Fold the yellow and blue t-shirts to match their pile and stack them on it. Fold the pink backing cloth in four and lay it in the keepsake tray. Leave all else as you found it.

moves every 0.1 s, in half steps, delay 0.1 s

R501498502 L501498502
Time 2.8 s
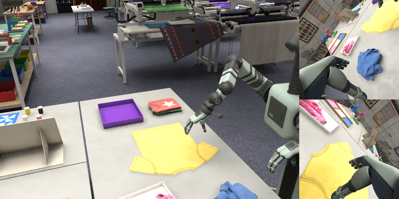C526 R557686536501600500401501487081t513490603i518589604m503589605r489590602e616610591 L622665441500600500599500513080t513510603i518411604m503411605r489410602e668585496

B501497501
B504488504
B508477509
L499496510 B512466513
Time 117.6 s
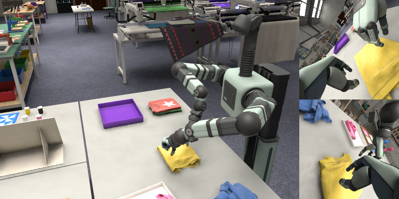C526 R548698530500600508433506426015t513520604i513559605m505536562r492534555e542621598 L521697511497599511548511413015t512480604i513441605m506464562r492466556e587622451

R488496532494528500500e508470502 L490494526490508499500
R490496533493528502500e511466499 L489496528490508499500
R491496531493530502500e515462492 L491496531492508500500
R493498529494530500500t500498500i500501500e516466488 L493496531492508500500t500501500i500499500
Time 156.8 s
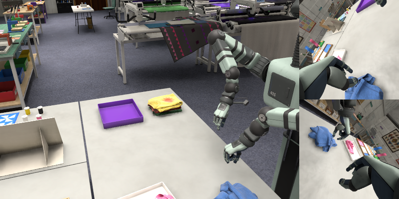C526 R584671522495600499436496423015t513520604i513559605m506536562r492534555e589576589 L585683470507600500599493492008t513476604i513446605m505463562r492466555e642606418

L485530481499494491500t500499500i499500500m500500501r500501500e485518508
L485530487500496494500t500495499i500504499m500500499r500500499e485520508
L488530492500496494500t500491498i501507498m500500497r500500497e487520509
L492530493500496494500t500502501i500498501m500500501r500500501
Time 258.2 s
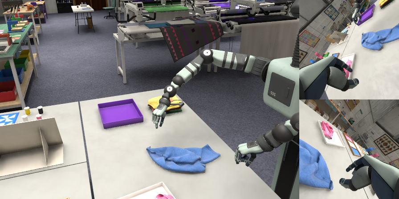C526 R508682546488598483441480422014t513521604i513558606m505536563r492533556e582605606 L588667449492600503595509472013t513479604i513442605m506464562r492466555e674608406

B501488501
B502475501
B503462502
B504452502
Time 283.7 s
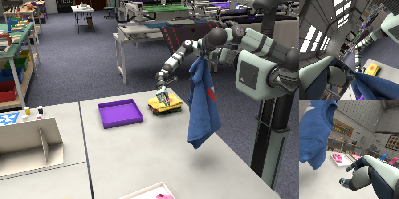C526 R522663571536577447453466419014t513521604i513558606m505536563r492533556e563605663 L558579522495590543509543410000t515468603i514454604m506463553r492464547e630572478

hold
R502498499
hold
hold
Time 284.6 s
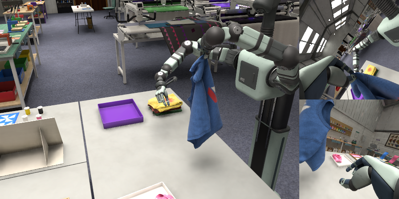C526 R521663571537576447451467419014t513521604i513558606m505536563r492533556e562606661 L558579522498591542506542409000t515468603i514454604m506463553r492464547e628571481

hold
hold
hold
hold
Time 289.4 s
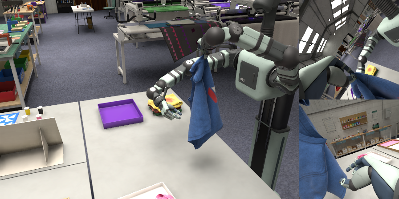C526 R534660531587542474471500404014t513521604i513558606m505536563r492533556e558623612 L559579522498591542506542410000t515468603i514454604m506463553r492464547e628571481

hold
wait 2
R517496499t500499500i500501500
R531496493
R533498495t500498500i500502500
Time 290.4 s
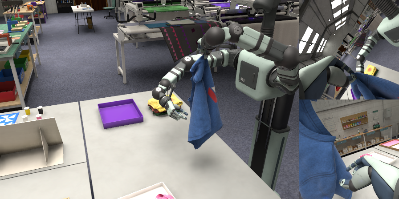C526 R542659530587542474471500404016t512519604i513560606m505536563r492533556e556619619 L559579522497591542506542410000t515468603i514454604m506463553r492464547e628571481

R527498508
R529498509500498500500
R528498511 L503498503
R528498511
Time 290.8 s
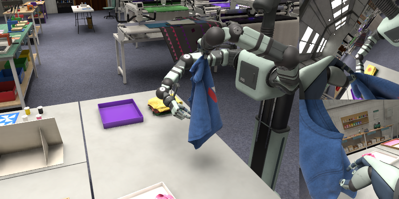C526 R548660531587542475472500404016t512519604i513560606m505536563r492533556e555617624 L558579522498591542506542410000t515468603i514454604m506463553r492464547e628571481

R526498510
R517498507
hold
hold
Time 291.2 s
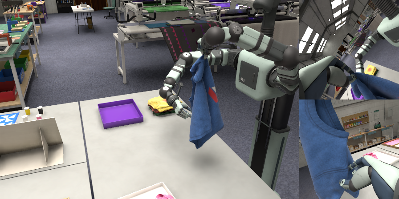C526 R552659533587542475472500404016t512519604i513560606m505536563r492533556e555616627 L559579522498591542506542410000t515468603i514454604m506463553r492464547e628571481

hold
hold
hold
hold
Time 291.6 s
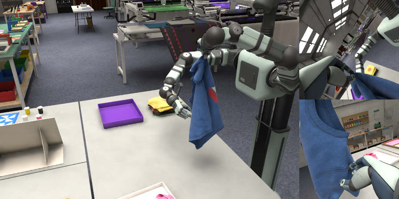C526 R552659533587542475472501404016t512519604i513560606m505536563r492533556e555616627 L558579522498591542506542410000t515468603i514454604m506463553r492464547e628571481

hold
hold
hold
hold
hold
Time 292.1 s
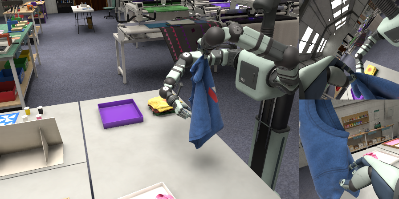C526 R552659533587542475472501404016t512519604i513560606m505536563r492533556e555616627 L558579522498591542506542410000t515468603i514454604m506463553r492464547e628571481

hold
hold
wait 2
R503498503i500499500
R505498504t501505499i501494499m500500499r500500499
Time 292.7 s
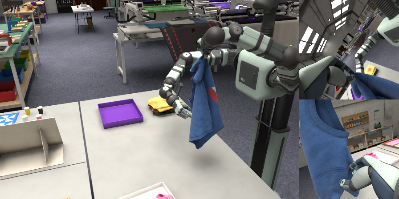C526 R552659533587542475472501404016t512519604i513560606m505536563r492533556e555616627 L558579522498591542506542410000t515468603i514454604m506463553r492464547e628571481

R506498502t500501500i500498500r500501500
R506498502t500504500i500496500
hold
Rm500500501
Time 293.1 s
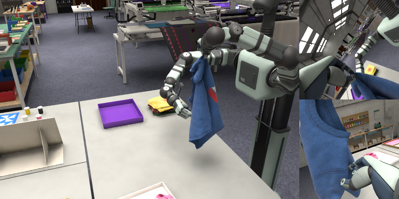C526 R552659533587542475472500404011t513522604i513556605m505536562r492534556e555615628 L558579522498591542506542410000t515468603i514454604m506463553r492464547e628571481

Rt500504500i500495499m500501500r500500499
Rt501509498i501490497m500500498r500500498
R505500504t501513496i502486495r500500497
Rt501511496i502489496m500500497
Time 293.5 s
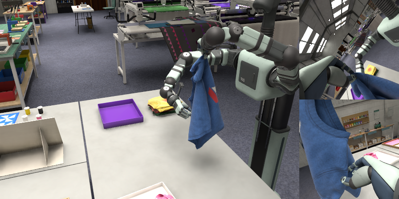C526 R552659533587542475472501404001t513529603i514548604m505537561r492534554e555615628 L558579522498591542506542410000t515468603i514454604m506463553r492464547e628571481

Rm500500497r500500498
Rr500500498
Rm500500497r500500498
Ri501494498r500500498
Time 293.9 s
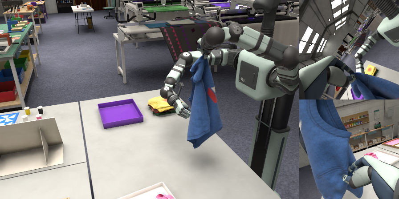C526 R553659533587542475472500404000t514532602i514544602m505537558r492534551e555615628 L558579522498591542506542410000t515468603i514454604m506463553r492464547e628571481

R504498501t500506498m500500497r500500498
Rt500507498r500500498
Ri501493498m500500498r500501498
Rm500501498r500501498
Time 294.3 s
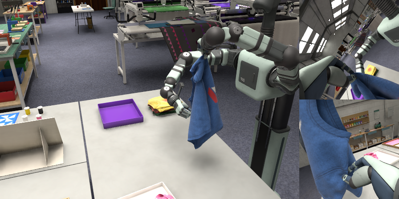C526 R553659533587542475472501404000t513532602i514544603m506537555r492534549e555615628 L558579522498591542506542410000t515468603i514454604m506463553r492464547e628571481

Rt500508498
Ri501492497r500501499
hold
Rt501509497
Rt501510497i502491497
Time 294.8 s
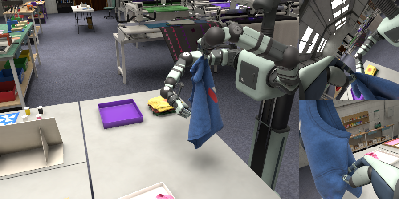C526 R553659533587542475472501404000t513532603i514544604m506538553r492536547e555615628 L558579522498591542506542410000t515468603i514454604m506463553r492464547e628571481

hold
hold
Rt501511496i501490496
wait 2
R501498504
R492494512502504507500t501511496 L498500499499496502500
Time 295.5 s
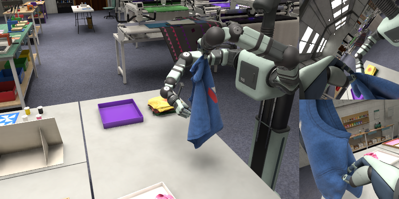C526 R553659533587542475472501404000t513532603i515544604m506538553r492536547e555615628 L558579522498591542506542410000t515468603i514454604m506463553r492464547e628571481

R482492519502506513500 L492502498498490501500
R475488526502506515500 L489502495498486501500
R474488530504504516500 L487502494499486504500
R474486530504506516500e502482521 L486504491499486504500
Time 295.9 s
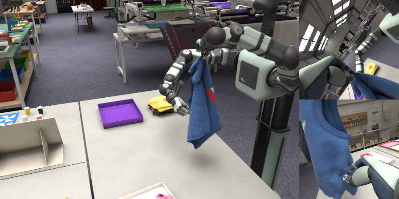C526 R549658536583549472469500405000t513532603i515544604m506538553r492536547e555611631 L556580520494591541511541410000t515468603i514454604m506463553r492464547e628571481

R474486532504506516500 L484504491497486503500
R471482535505506518500 L482504490497484503500
R467478538504508522500 L482504490497482503500
R464478541506508523500 L483506488496480505500
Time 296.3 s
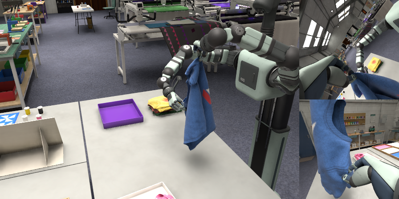C526 R542656543575560470465498407000t513532603i515544604m506538553r492536547e556605637 L552581518487591538520540411000t515468603i514454604m506463553r492464547e629571480

R462476541506508523500 L481504486496480505500
R464474537506508523500 L479504485497480503500
R464476537506508523500 L479506487497480503500
R465476533504506522500 L481506488496482505500
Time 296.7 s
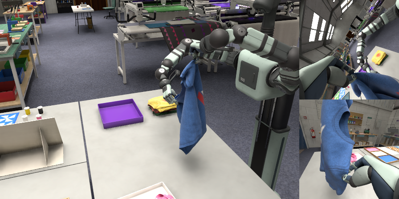C526 R533651551561573468459495409000t513532603i515544604m506538553r492536547e558597643 L547582514479592534532539414000t514468603i514454604m506463553r492464547e631571479

R468474530504506520500 L481504488496482505500
R472472529504508520500 L483504488497482503500
R475474528504508520500 L485504489497484503500
R473472525504506520500 L484504491499484504500
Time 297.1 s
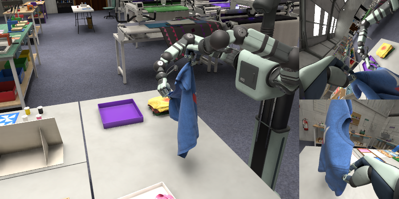C526 R525646558547582468455491411000t513532603i515544604m506538553r492536547e561590647 L542584511473592528543538418000t514468603i514454604m506463553r492464547e632572478

R473468525503506518500 L484502491499484504500
R474466523503508518500 L485504489497484503500
R475466520504508520500 L485504489497482503500
R476466518504506520500 L485504489496482505500
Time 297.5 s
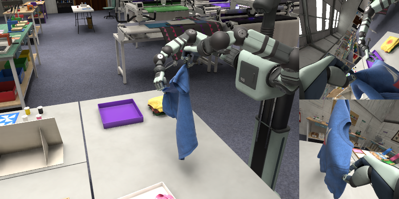C526 R518640563533589468452487413000t513532603i514544604m506538553r492536547e564585650 L538585509467592523552538423000t514468603i514454604m506463553r492464547e632572477

R478464518505506518500 L485504489496484505500
R478464518504508520500 L485504489497484503500
R477464520504508520500 L482504490497484503500
R475462520504506520500 L482504490499484504500
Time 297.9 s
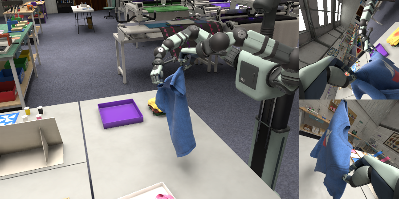C526 R511632567518594470450482415000t513532603i514544604m506538553r492536547e567579651 L533586505462591516560538430000t514468603i514455604m506463553r492464547e632572477

R474458515505506518500 L484504491499482504500e487508500
R478460512505508518500 L485504489497482503500
R481458509502508520500 L483506486497484503500
R482458505502506520500 L483504488497484503500
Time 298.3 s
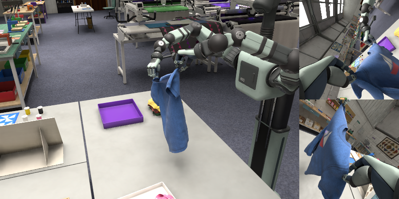C526 R505624571503596472448477417000t513532603i514544604m506538553r492536547e571574651 L529587503458590510568538437000t514468603i514455604m506463553r492464547e631573477

R482458505504506520500 L484504491497484503500
R480458502504508520500 L483504493496484505500
R481456500505508518500 L482504490496482505500
R484456499505506518500 L483504488497482503500
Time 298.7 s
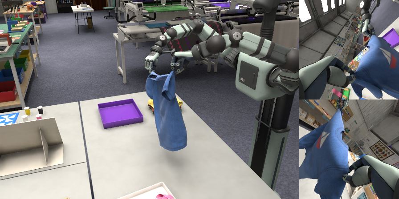C526 R499615571487596475448472419000t513532603i514544604m506538553r492536547e573570650 L524588500455589502574538445000t514468603i514455604m506463553r492464547e630573478

R484456499502506520500 L483504488499484504500
R484458499502508520500 L482504490499484504500
R482456497504508520500 L482504490497484503500
R482454497504508520500 L482504490497484503500
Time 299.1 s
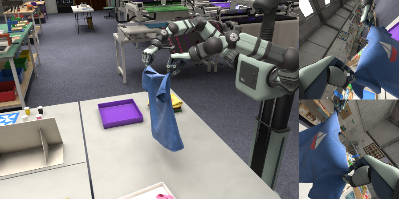C526 R495605571472594478448466421000t513532603i514544604m506538553r492536547e576566647 L520590497453588495580540455000t514468603i514455604m506463553r492464547e629573479

R483456495504506520500e500494479 L482504490497484503500
R483454493504506520500 L484504491497482503500
R485458493503506518500 L486504491497484503500
R492472498501504511500 L493502496497490503500
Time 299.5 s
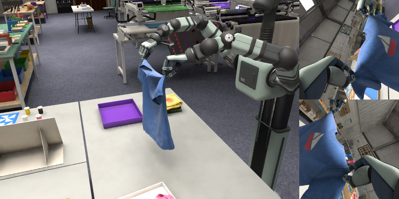C526 R489596570457589483450461423000t513532603i514544604m506538553r492536547e578563643 L515591494453587487584541464000t514468603i514455604m506463553r492464547e626572481

R498488499 L501498498499496502500
hold
R504500501
hold
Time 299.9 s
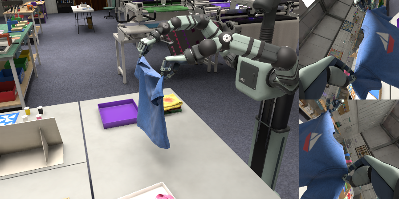C526 R488592569453587484450459423000t513532603i514544604m506538553r492536547e578562641 L514591494452586484585541468000t514468603i514455604m506463553r492464547e625572482

hold
hold
hold
hold
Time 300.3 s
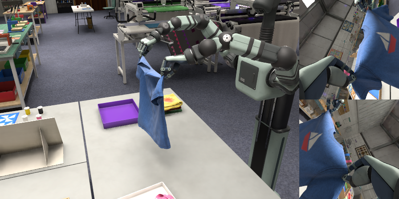C526 R488592569453587484450459423000t513532603i514544604m506538553r492536547e578562641 L514591494452586484585541468000t514468603i514455604m506463553r492464547e625572482

hold
hold
hold
hold
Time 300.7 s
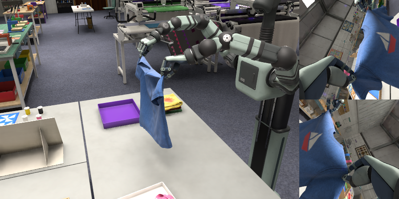C526 R488592569453587484450459423000t513532603i514544604m506538553r492536547e578562641 L514591494452586484585541468000t514468603i514455604m506463553r492464547e625572482

hold
hold
hold
hold
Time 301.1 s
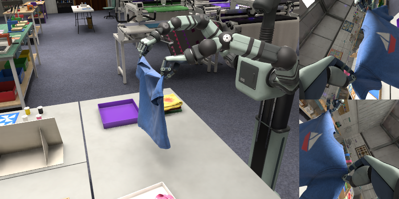C526 R488592569453587484450459423000t513532603i514544604m506538553r492536547e578562641 L514591494452586484585541468000t514468603i514455604m506463553r492464547e625572482

hold
hold
hold
hold
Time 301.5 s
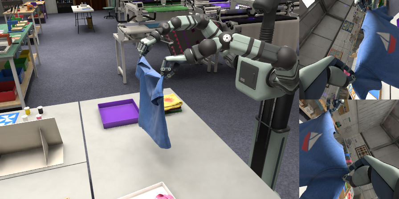C526 R488592569453587484450459423000t513532603i514544604m506538553r492536547e578562641 L514591494452586484585541468000t514468603i514455604m506463553r492464547e625572482

hold
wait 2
B500505494
B501513485
B503522474
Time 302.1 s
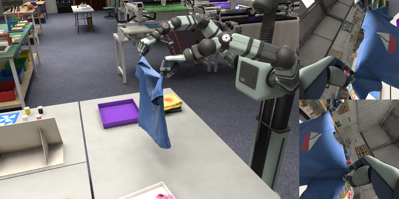C526 R488592571453587485449459424000t513532603i514544604m506538553r492536547e579562641 L513591495452586485585541466000t514468603i514455604m506463553r492464547e625572482

B504530464
L503502490 B505538455
B506545447
B508551440
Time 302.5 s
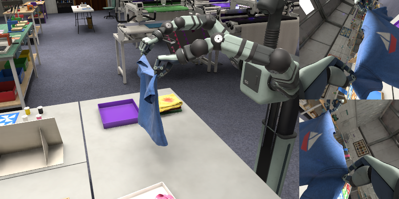C526 R490592577451587491441459431000t513532603i514544604m506538553r492536547e587562637 L506591499451586491580541457000t514468603i514455604m506463553r492464547e616572474

B509555435
B510559430
B510561427
B510562426
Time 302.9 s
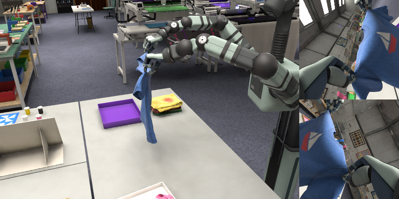C526 R495592587450587501428459444000t513532603i514544604m506538553r492536547e602562627 L494591507450586501570541441000t514468603i514454604m506463553r492464547e598572461

B510562426
B510560428
B509557432
B508553437
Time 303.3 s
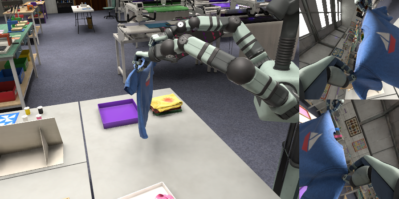C526 R503592597452587512417459462000t513532603i514544604m506538553r492536547e616562612 L484591519451586512555541427000t514468603i514454604m506463553r492464547e575572451

B507548443
B506541451
B505534460
B503526470
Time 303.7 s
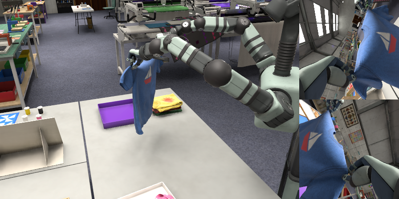C526 R509592603455587520412459476000t513532603i514544604m506538553r492536547e624562599 L478591529454586520542541419000t514468603i514454604m506463553r492464547e556572448

B502517479
B501508490
hold
hold
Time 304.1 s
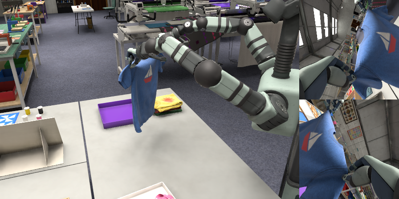C526 R512592605456587522411459480000t513532603i514544604m506538553r492536547e627562593 L477591533455586523538541417000t514468603i514454604m506463553r492464547e548572447

hold
hold
hold
hold
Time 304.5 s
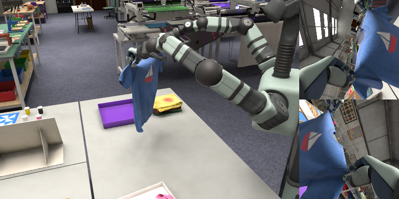C526 R512592605456587522411459481000t513532603i514544604m506538553r492536547e627562593 L477591533455586522538541417000t514468603i514454604m506463553r492464547e548572447

hold
hold
hold
hold
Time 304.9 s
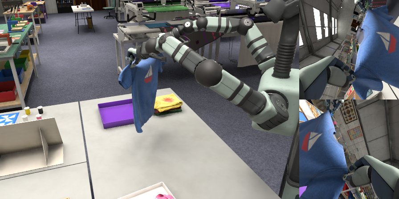C526 R512592605456587522411459480000t513532603i514544604m506538553r492536547e627562593 L477591533455586522538541417000t514468603i514454604m506463553r492464547e548572447

hold
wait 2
L504498499
hold
hold
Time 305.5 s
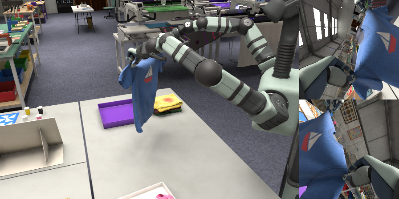C526 R512592605456587522411459480000t513532603i514544604m506538553r492536547e627562593 L477591533455586522538541417000t514468603i514454604m506463553r492464547e548572447

hold
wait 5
R482510511 L483510514
R463520524 L463522526502498501500
R457528531 L455530530502496499500
